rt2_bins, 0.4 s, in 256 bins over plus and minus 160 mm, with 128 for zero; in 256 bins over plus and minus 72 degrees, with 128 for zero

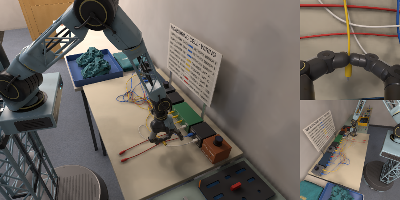R 658 -139 57, 10 2 -100, 98 19 10, 0, tips 0 -13 158, 30 95 176, 0 7 161, -30 95 176. Base. Camera 413 -843 909, 19 76 -62, 97 -23 1

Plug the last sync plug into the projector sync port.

0 129 102 128 128 128 128 255 128 128 128 128 128 128 128 128 128 128 128 128 128 128 128
